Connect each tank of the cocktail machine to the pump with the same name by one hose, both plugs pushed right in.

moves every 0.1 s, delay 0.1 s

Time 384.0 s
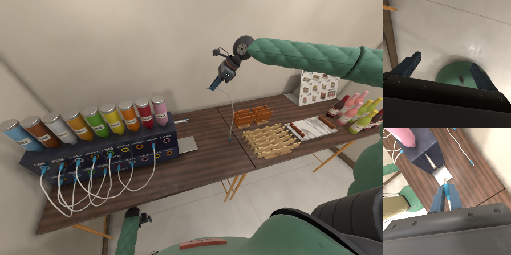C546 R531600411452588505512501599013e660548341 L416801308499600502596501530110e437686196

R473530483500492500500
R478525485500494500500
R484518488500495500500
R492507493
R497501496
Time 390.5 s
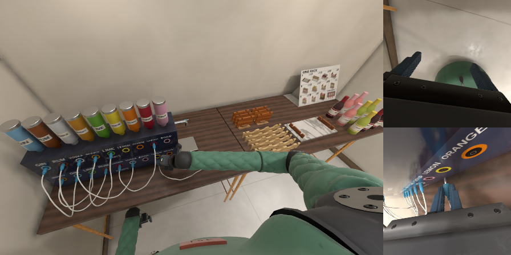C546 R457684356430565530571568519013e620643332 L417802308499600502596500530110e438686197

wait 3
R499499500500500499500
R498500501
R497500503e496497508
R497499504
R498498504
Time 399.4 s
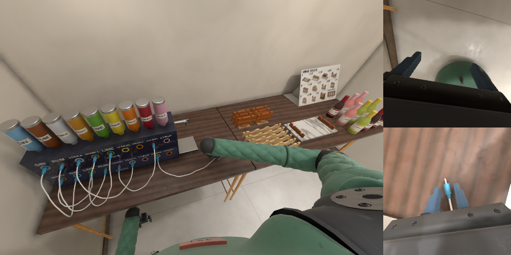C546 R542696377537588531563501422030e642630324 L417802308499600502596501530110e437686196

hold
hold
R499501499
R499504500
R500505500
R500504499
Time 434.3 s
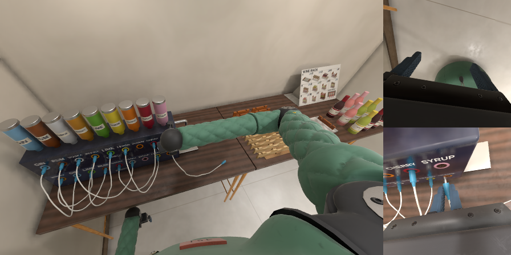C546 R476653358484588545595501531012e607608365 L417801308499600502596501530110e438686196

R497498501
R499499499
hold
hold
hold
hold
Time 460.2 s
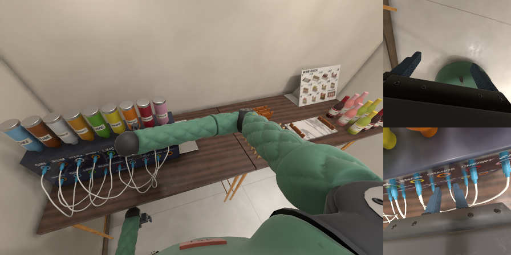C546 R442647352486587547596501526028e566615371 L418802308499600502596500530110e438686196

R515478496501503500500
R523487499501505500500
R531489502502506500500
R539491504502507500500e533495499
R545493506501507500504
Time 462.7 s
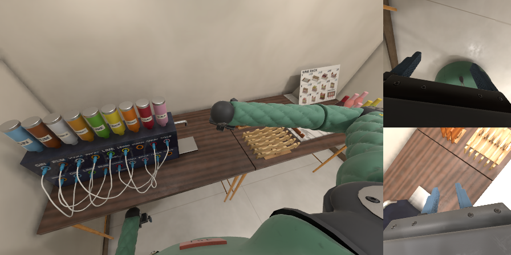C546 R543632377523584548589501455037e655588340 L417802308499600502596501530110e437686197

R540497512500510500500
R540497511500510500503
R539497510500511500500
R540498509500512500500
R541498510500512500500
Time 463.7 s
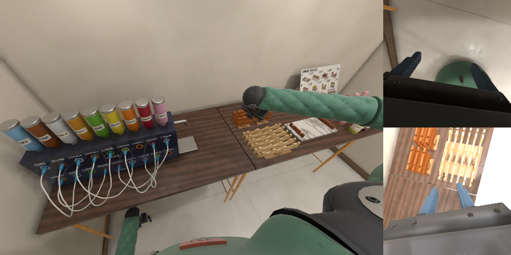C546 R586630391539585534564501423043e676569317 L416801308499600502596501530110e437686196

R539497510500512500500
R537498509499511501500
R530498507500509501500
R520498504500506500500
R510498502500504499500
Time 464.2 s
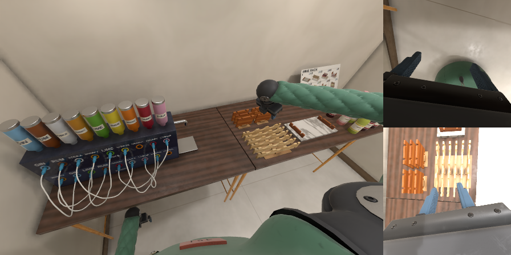C546 R604630397544586525547501412043e681563308 L416801308499600502596501530110e436686196

hold
hold
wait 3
R499498498
R498498498
R498498498
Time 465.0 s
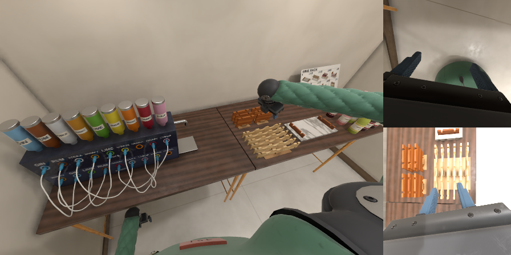C546 R606630397545586524545501411043e681563308 L416801308499600502596501530110e436686196

hold
hold
B500500501
B501497507
B503492518
B505486532
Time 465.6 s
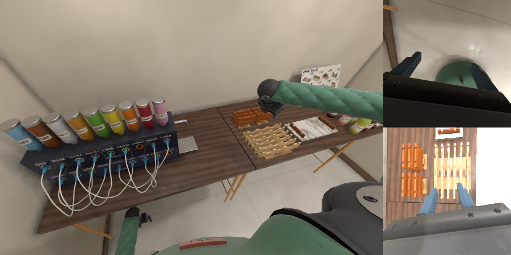C546 R606630397545586524545501411043e681563309 L416801309499600503596500530110e437686197

B508481544
B510476555
B511473564
B512471570
B514468575
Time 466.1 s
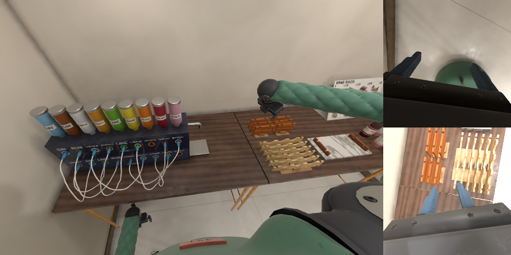C546 R606630398545586524545501411043e681563308 L416802309499600502596501530110e436686197

B515467577
B514467576
B513468574
B512471568
B511475559
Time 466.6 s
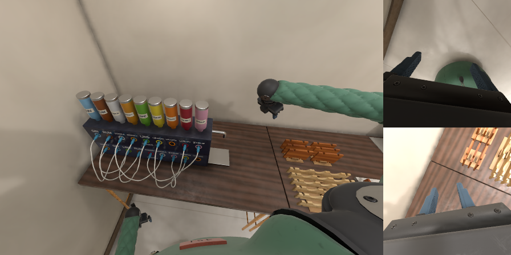C546 R605630397545586524545501411043e681563308 L416802308499600502596501530110e436686196

B509480548
B506485536
B504490523
hold
hold
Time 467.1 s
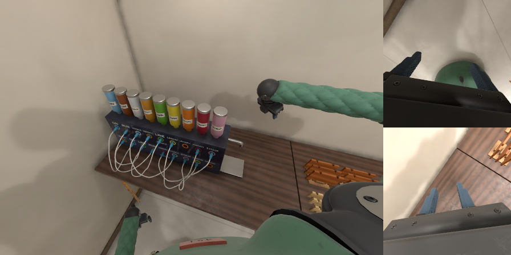C546 R605630397545586524545501411043e681563307 L416802307499600502596500530110e436686195

hold
hold
hold
hold
hold
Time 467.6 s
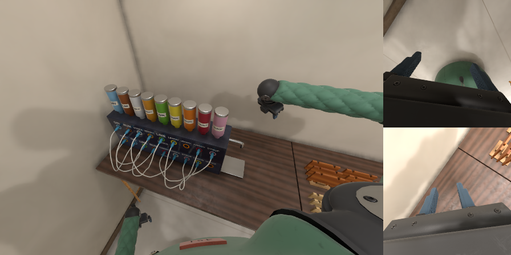C546 R606630397545586524545501411043e681563308 L416802308499600502596500530110e437686197

Re499497503
hold
Re499496503
hold
Re499495503
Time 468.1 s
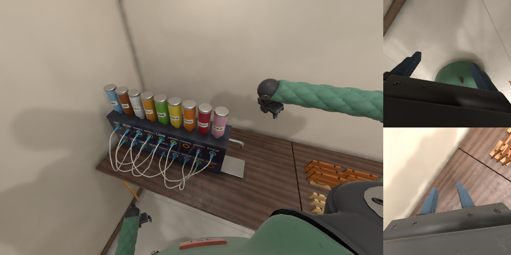C546 R605630397545586524545501411043e681561309 L416801308499600502596501530110e436686196

hold
hold
Re499497503
hold
Re499495504
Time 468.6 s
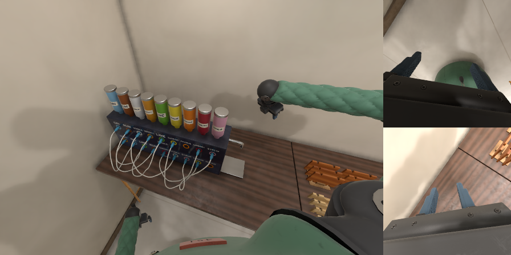C546 R606631397545586524545501411043e681560309 L416802308499600502596501530110e436686197

hold
Re499495504
hold
Re499495504
hold
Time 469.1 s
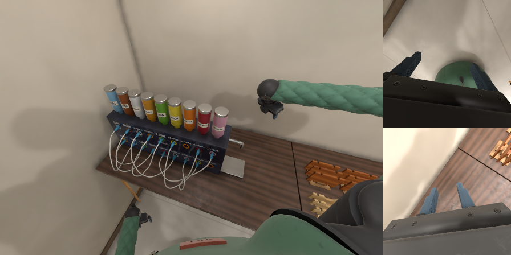C546 R606630397545586524545501411043e681557310 L416802308499600502596501530110e436686196

Re499495504
hold
Re499495504
hold
Re498494503 Le500501503
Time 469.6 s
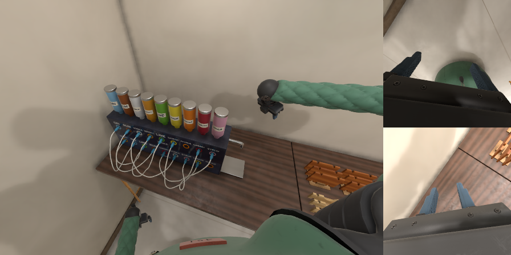C546 R606630397545586524545501411043e681555310 L416802308499600502596501530110e436686197

hold
hold
hold
hold
R493502504500502500500
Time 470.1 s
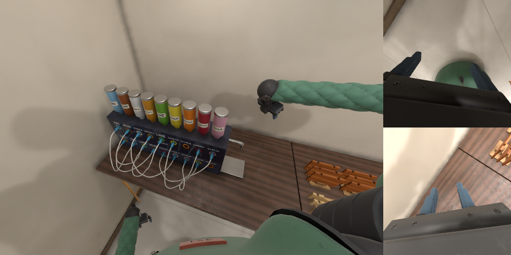C546 R606630397545586524545501411043e680553311 L416802308499600502596501530110e436686197

R485506510500504500500
R478508516500506501500
R475510520500507501500e477497540
R473511519499508501500
R473511517500508501500
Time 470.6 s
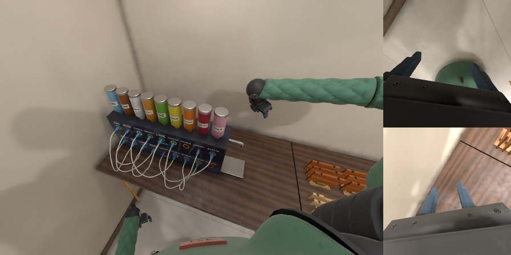C546 R596635405546587519537501407043e673553323 L416802308499600502596501530110e436686197

R473511515500508501500
R473511515500508501500
R472512516500507501500e470502535
R472514516500507501500
R472512515500508501500
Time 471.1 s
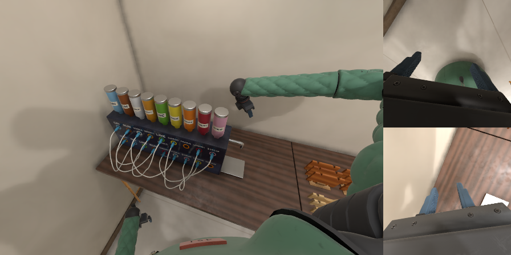C546 R582642415547587511523501403043e660553341 L416802308499600502596501530110e437686196

R472512514500509500500
R470511515500510500500
R470512515500509500500
R470512514500509500500e465508527
R469513514501510500500
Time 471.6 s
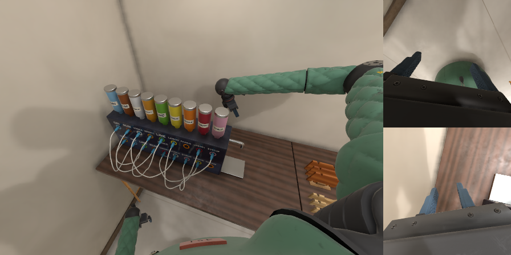C546 R567650425548588503505500400043e644557356 L417802308499600502596501530110e437686196

R469513513501510500500
R470513512500509500500
R471513512500509500500
R472515512501509500500e464512519
R472515512501508501500
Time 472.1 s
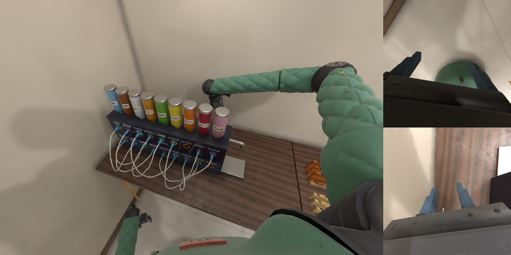C546 R552658433548587494487500401043e627563367 L417801307499600502596501530110e437686195

R472516511500506501500
R473518510500505500500
R474519510501504500500
R475520510501503500500
R476522509500503500500e463517510
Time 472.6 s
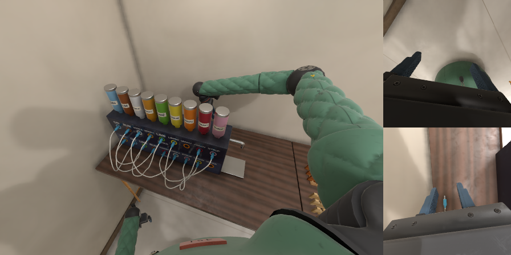C546 R538668440547588489477500403043e610569375 L417801307499600502596501530110e438686195

R476523509500503500500
R476525508501503500500
R482521506501503500500
R488514503
R494506501
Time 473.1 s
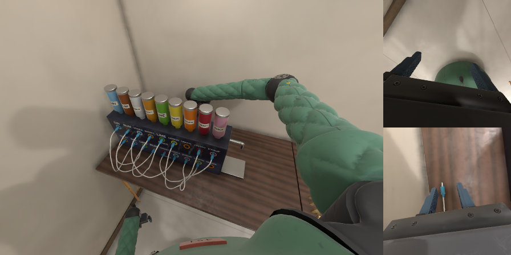C546 R527681445546588486471500404043e595579378 L417802307499600502596501530110e438686195

hold
hold
R499498499
hold
hold
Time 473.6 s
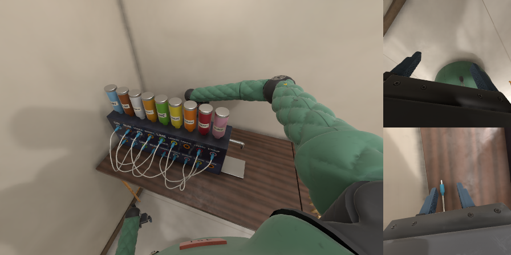C546 R526682445546588486471500404043e593581379 L417802307499600502596501530110e438686195

R499498499
R499498500
hold
R499498499
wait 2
R501506500500501500500
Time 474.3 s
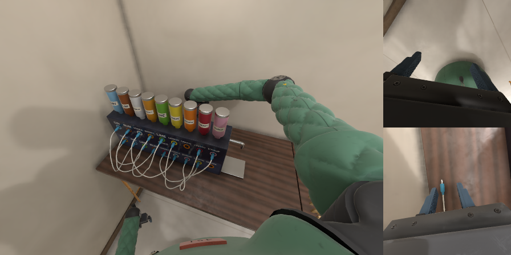C546 R526682445546588486471500404043e592581379 L417802307499600502596501530110e438686195

R503514501
R504522502e486514500
R505524504501501500500
R504520503
R503514501
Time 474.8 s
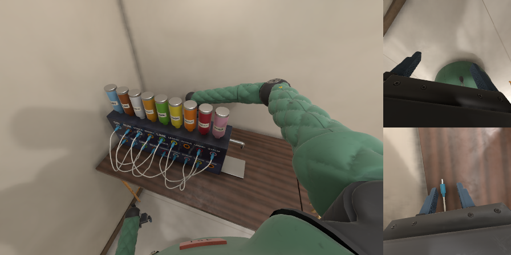C546 R528691447546588486470500405043e589585378 L417801307499600502596501530110e438686195

R501505500500500500500
hold
hold
hold
R499499498
R500501499
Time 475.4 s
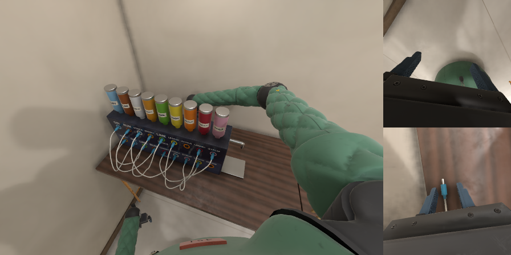C546 R529695448546588486469500405043e588587378 L417801307499600502596501530110e438686195

R500503499
R500504499
R500504498
R500505498
R500504499
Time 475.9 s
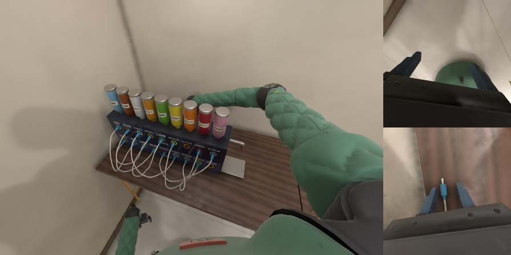C546 R529697448546588486469500405043e588589378 L417801307499600502596501530110e438686195

R500504499
R500503499
R500502499
R499500499
R499498499
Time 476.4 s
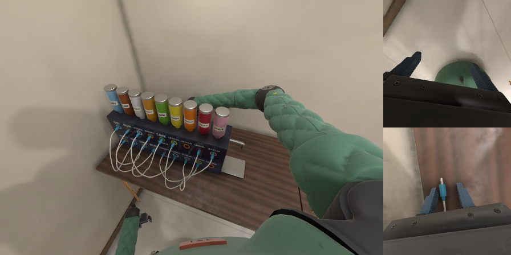C546 R529700448546588486469500405042e587591377 L417801307499600502596501530110e438686195

hold
hold
hold
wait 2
R499497499500500500460
R499497499500500500460
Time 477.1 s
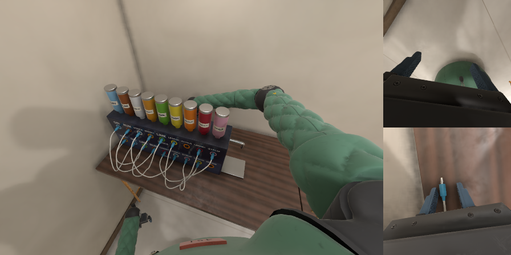C546 R529700448546588486469500405043e587591377 L417801307499600502596501530110e438686195

R500497498500500500460
R500498498500500500476
hold
hold
hold
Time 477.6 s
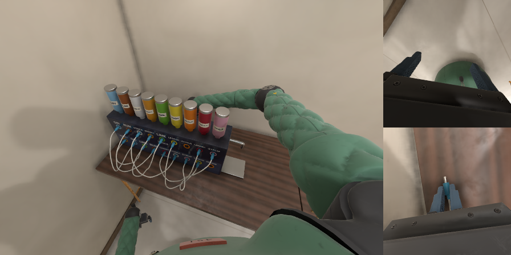C546 R529700448546588485469500405013e587591377 L417801307499600502596501530110e438686195

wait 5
R500498498
R501498498
hold
hold
hold
R499488497
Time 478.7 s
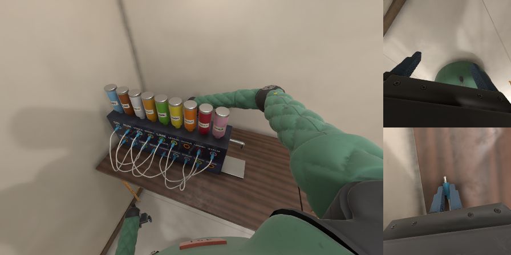C546 R529700448546588485469500405013e587591377 L417801307499600502596501530110e438686195

R499478495
R501469493501499500500
R504465491e512483502
R505464491499499500500
R505464492499498500500
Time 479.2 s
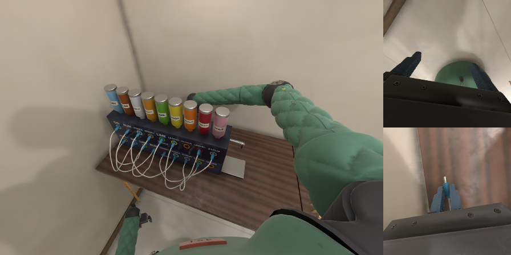C546 R530689445546588487470501404013e594584377 L417801307499600502596501530110e438686195

R509466492500497499500
R514467492500497499500e517483498
R518468491499497500500
R520468491499497500500
R522469489500497500500
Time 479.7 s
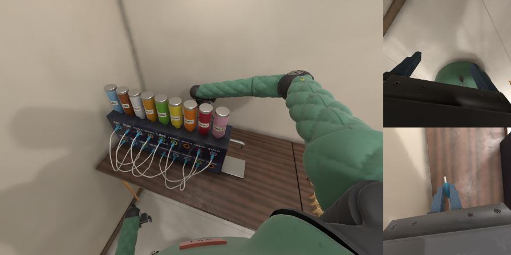C546 R536671441547588489476501403013e606573376 L417801307499600502596500530110e438686195

R523470487500496500500e525483492
R524470486500496500500
R524469486500497500500
R523470487500497499500
R522471487499496499500
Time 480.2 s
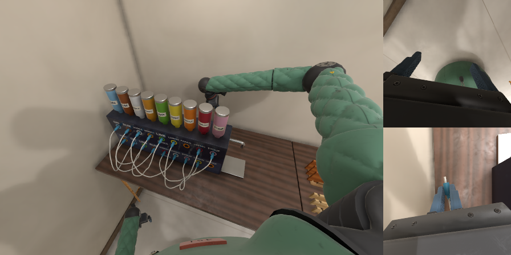C546 R548655435547588493482501402013e623563370 L417801307499600502596501530110e437686195

R520471488499495500500e520486489
R521470488500495500500
R521470488500495500500
R522470487500494499500
R522469487500494499500
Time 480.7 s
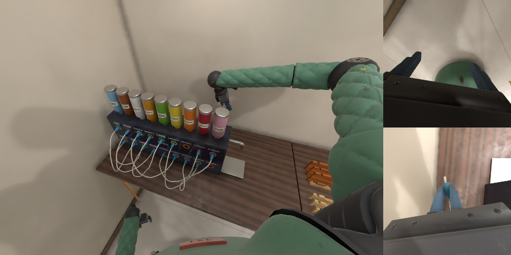C546 R560642428547588496491501400013e637557362 L417802307499600502596500530110e437686196

R523469487500495500500e522487484
R523471488499495500500
R522470488500495500500
R520470488500494500500
R519468489500494500500
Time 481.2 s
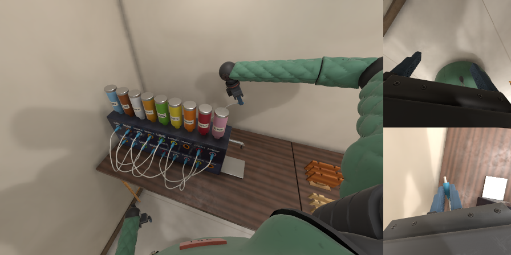C546 R571628423548588501501500400013e650551351 L417802308499600502596500530110e437686196

R520468490500494499500
R520468491500494499500e516491483
R518468491500494500500 Le500503502
R516466492500494500500e514491483
R515465492500493499500 Le500503502
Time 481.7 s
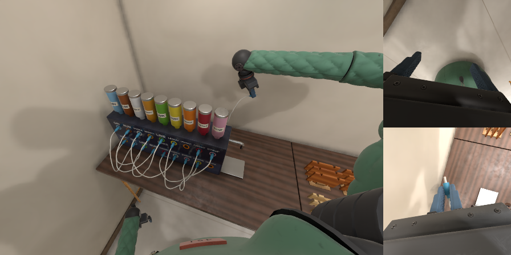C546 R583610417547588507514501401013e661546339 L416802308499600502596500530110e437686196

R513464493500493499500
R509471494500495500500
R506482495499497500500
R503490497
hold
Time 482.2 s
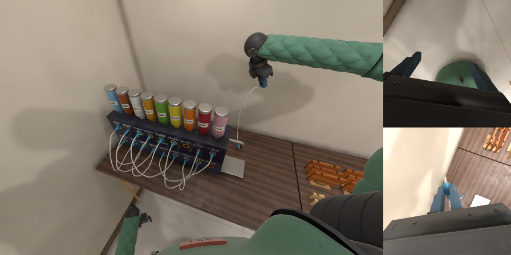C546 R589595414546588512524501403013e667542332 L416801308499600502596501530110e437686196

R499498499
hold
hold
hold
hold
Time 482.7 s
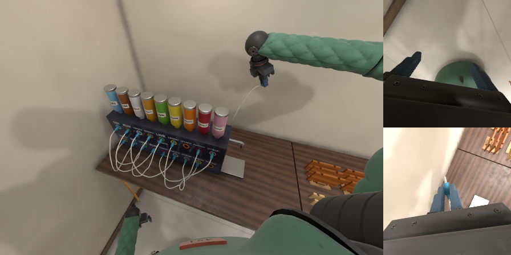C546 R589594414546588512524500403013e667542331 L416801308499600502596501530110e437686196

hold
hold
hold
hold
hold
